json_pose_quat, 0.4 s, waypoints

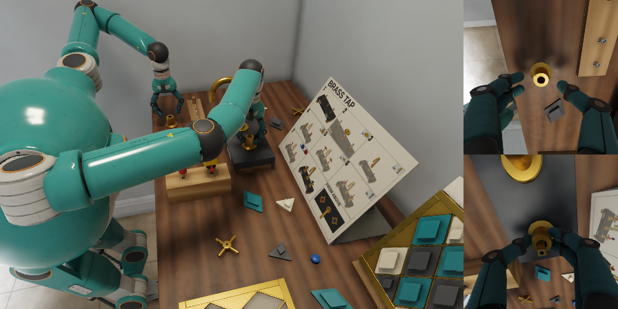R 554 89 94, 0 0 -100, 99 -17 0, 22, tips 0 -20 145, 12 19 146, -12 19 146. L 300 372 68, 0 0 -100, 100 -10 0, 53, tips 0 35 145, 12 -34 146, -12 -34 146. Base. Camera 348 -658 692, 15 74 -65, 98 -21 -2
{"right": {"position": [0.554, 0.089, 0.094], "rotation": [0.000, 0.765, 0.644, -0.003], "gripper": 0.022, "thumb": [0.000, -0.020, 0.145], "index": [0.012, 0.019, 0.146], "middle": [-0.012, 0.019, 0.146]}, "left": {"position": [0.300, 0.372, 0.068], "rotation": [0.001, -0.740, -0.673, 0.000], "gripper": 0.053, "thumb": [0.000, 0.035, 0.145], "index": [0.012, -0.034, 0.146], "middle": [-0.012, -0.034, 0.146]}, "base": [0.000, 0.000, 0.000]}

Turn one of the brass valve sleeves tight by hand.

{"right": {"position": [0.556, 0.090, 0.095], "rotation": [0.001, 0.959, 0.282, 0.001], "gripper": 0.007, "thumb": [0.000, -0.003, 0.138], "index": [0.012, 0.009, 0.142], "middle": [-0.012, 0.007, 0.142]}, "left": {"gripper": 0.052, "index": [0.012, -0.033, 0.146]}}
